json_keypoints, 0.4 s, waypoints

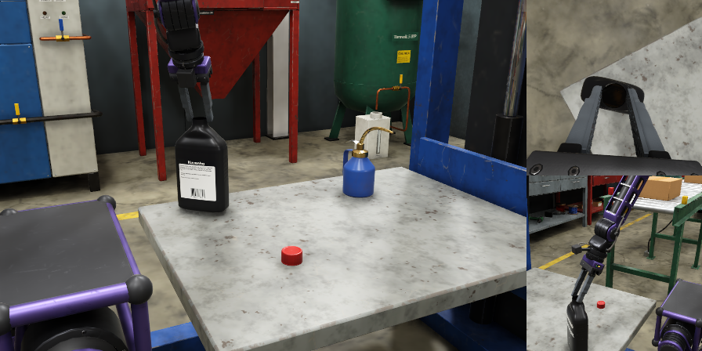R 529 362 223, 23 37 -90, 84 -54 0, 33. Camera 223 -686 432, 38 87 -31, 92 -40 -1
{"arm": {"points": [500.6, 318.2, 331.3, 506.2, 376.6, 223.3, 550.9, 347.6, 223.1]}}

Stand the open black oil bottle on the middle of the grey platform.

{"arm": {"points": [539.6, 278.9, 356.8, 563.7, 327.1, 249.1, 579.6, 315.0, 249.1]}}
